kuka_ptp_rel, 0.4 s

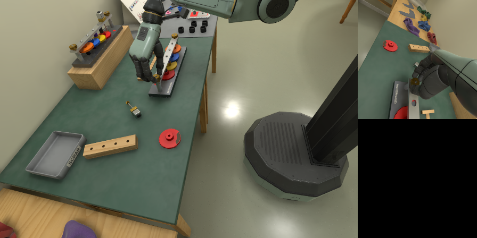R joints -6 32 77 31 -88 -53, 694 184 917, 0 0 -100, 43 90 0, 19, tips 19 35 148, 30 74 150, 8 73 150, -13 48 75. Torso joints 678. Base. Camera 448 664 1310, 24 -58 -78, -97 -20 -15

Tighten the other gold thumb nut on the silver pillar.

PTP_REL {A1 -4.84, A2 -6.98, A3 11.79, A4 -18.24, A5 7.91, A6 33.41}
GRIP(3.6)
SET_thumb({thumb_x 0.0, thumb_y 1.1, thumb_z -0.5})
SET_middle({middle_x -0.5, middle_y -1.2, middle_z -0.6})
SET_ring({ring_x 0.0, ring_y 1.0, ring_z -2.7})
